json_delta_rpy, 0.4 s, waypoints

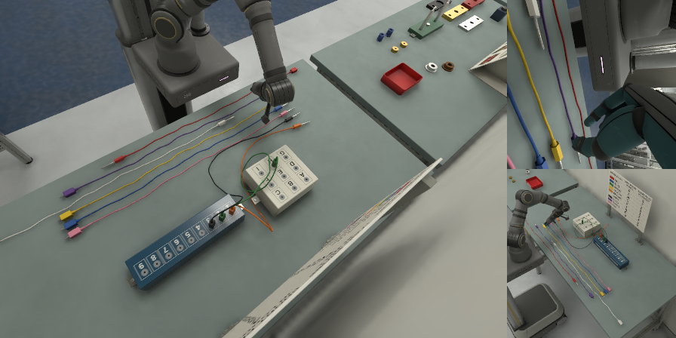R 357 155 75, -8 53 -84, -99 -16 -1, 9, tips 13 24 104, 13 55 105, 5 37 62. Base. Camera 804 -329 747, -33 36 -87, 62 78 10

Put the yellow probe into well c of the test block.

{"arm": {"position": {"x": -8.3, "y": 55.4, "z": -58.6}, "rotation": {"roll": 12.2, "pitch": 2.7, "yaw": -9.2}, "thumb": {"thumb_x": 0.0, "thumb_y": 0.1, "thumb_z": 0.0}, "index": {"index_x": -0.4, "index_y": -0.5, "index_z": 0.0}, "middle": {"middle_x": -0.1, "middle_y": 0.2, "middle_z": -0.4}}, "base": {"forward": 0.0, "left": -0.2, "turn_left": 0.0}}
